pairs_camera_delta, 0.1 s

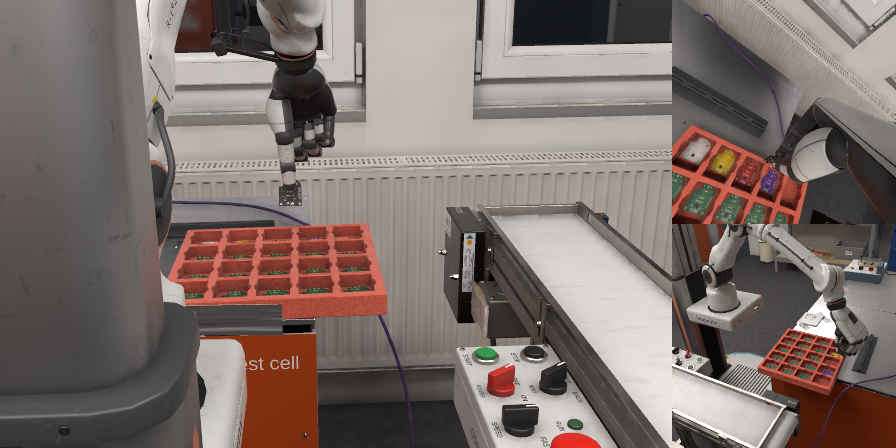R -77 -77 1311, 3 100 6, 3 -6 100, 0, tips 21 56 177, 23 75 178, 9 62 98, -14 58 87, -30 57 79. Base. Camera 1190, -2 -95 -31

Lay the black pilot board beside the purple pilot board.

position x=+44 y=+9 z=-15 rotation rx=-3.3 ry=+1.2 rz=-0.3 thumb thumb_x=+0 thumb_y=+5 thumb_z=-2 index index_x=+1 index_y=-5 index_z=-2 middle middle_x=+0 middle_y=+0 middle_z=+0 ring ring_x=+0 ring_y=+0 ring_z=+0 little little_x=+1 little_y=+0 little_z=+1 | base forward=+0 left=+0 turn_left=+0.0
